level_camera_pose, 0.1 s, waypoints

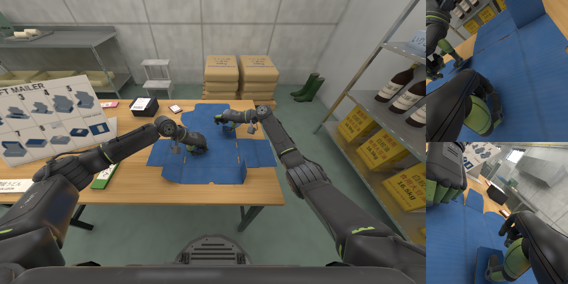R 41 499 534, -42 89 16, -82 -45 35, 24, tips 16 19 107, 17 73 107, 6 44 72, -10 40 64, -21 39 57. L -64 540 395, 1 100 0, -95 1 -31, 0, tips 18 -41 106, 20 -50 107, 7 -45 63, -10 -43 56, -22 -42 51. Base. Head 0 49. Camera 538, 0 75 66, 100 0 0
R510625383458589516418455535024t500500500i500500500m500500500r500500500l500500500 L484635349501600500405501469000t500500500i500500500m500500500r500500500l500500500 B500500500 E500500

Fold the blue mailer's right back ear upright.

R508630383457589517419453535026t500499499i499502501m500500503r500500502l500500502 L484635348501600500405501470000t504479484i505519484m500500501l501501501 B500499500 E502499
